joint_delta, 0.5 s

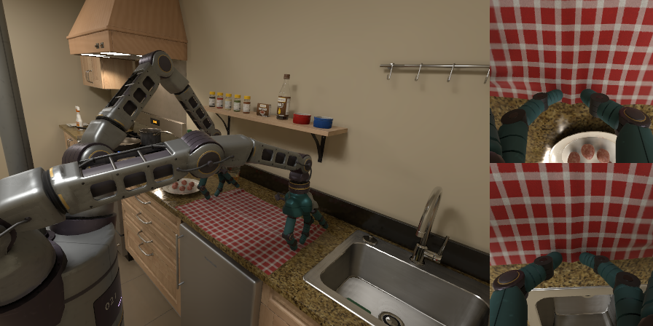R joints -36 85 -7 33 -16 70 -5, 809 320 32, 11 -4 -99, 70 71 5, 33, tips 0 -33 232, 37 165 206, 0 28 235, -37 164 207. L joints 57 23 2 104 -20 36 4, 387 744 30, 3 2 -100, -70 -71 -4, 34, tips 0 33 231, 37 -165 206, 0 -30 234, -37 -164 207. Torso joints 143. Camera 541 -620 669, 2 95 -31, 100 0 7

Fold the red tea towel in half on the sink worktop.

R500499500506500492501481t500508500i500500500m500489500r500499500 L500500499503499492501486t500495501i500500500m500509500
